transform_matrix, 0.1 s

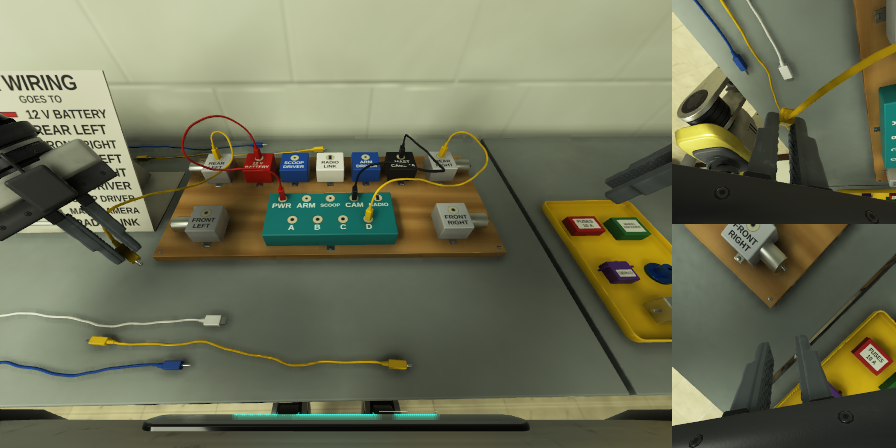R 363 -395 201, 16 26 -95, 84 -54 0, 21. L 280 273 175, -26 -37 -89, 82 -57 0, 11. Base. Head 0 53. Camera 114 0 449, 60 0 -80, 0 -100 0
right matrix: 0.519 0.839 0.164 0.363 0.799 -0.545 0.255 -0.395 0.303 -0.001 -0.953 0.201; gripper: 0.021
left matrix: 0.509 0.822 -0.256 0.280 0.734 -0.569 -0.370 0.273 -0.450 0.001 -0.893 0.175; gripper: 0.011
base: 0.000 0.000 0.000
head: 0.000 0.929

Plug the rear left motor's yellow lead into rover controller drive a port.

right matrix: 0.519 0.839 0.164 0.363 0.799 -0.545 0.255 -0.395 0.304 -0.001 -0.953 0.201
left matrix: 0.592 0.782 -0.195 0.288 0.743 -0.624 -0.243 0.261 -0.311 -0.001 -0.950 0.219; gripper: 0.005
head: 0.000 0.928
